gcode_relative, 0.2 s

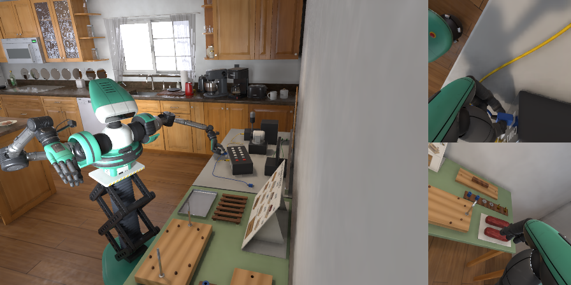R 407 -435 420, 0 0 -100, 100 0 0, 96, tips 15 -12 123, 21 106 124, 4 106 125, -13 107 122, -28 104 102. L 301 701 49, 96 -2 -28, 27 35 90, 0, tips 10 -38 123, 16 -58 125, 6 -45 63, -10 -43 56, -22 -42 51. Base. Camera 1371 -800 899, -57 73 -38, 80 60 -3

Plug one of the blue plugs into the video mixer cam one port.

T2 M100 (thumb) 0.6 -1.1 -0.5
T2 M100 (index) -0.8 -1.5 0.7
